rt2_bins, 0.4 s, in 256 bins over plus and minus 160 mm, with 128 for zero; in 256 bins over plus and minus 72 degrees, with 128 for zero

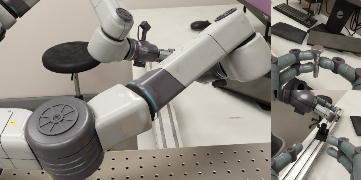R 726 13 200, -41 76 -50, 85 52 10, 42, tips 0 -32 145, 12 27 146, -12 27 146. L 716 173 174, 78 47 -41, 58 -78 22, 5, tips 0 13 129, 12 -9 130, -12 -10 130. Camera 588 -795 615, 1 87 -49, 100 -4 -4

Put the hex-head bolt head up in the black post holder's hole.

0 139 148 106 134 141 123 172 128 128 128 128 128 128 128 128 128 110 126 130 157 117 120 255 128 128 128 128 128 128 128 128 128
